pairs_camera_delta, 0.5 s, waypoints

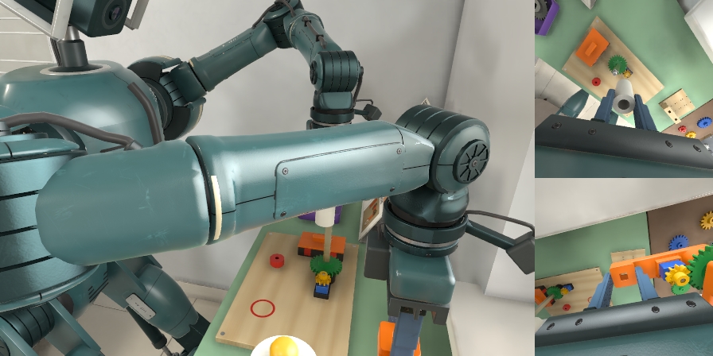R 139 164 403, 1 91 42, -25 41 -88, 39. L 104 27 674, 1 91 42, 25 41 -88, 32. Base. Camera 1253, 0 -91 -42

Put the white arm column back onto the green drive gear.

R: position x=+0 y=-1 z=+0 rotation rx=-0.4 ry=-0.1 rz=+0.2 grip=-10 | L: position x=+14 y=-16 z=+23 rotation rx=+0.3 ry=+0.0 rz=+0.0 grip=-10 | base forward=+0 left=+0 turn_left=+0.0
